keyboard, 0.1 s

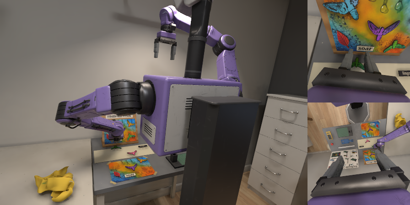R 53 -83 857, 0 100 0, -90 0 -44, 94. L -236 505 993, -19 72 67, 96 0 27, 35. Base. Camera 560, 2 21 98, 100 -8 0

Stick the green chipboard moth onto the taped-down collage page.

L> f9 q1
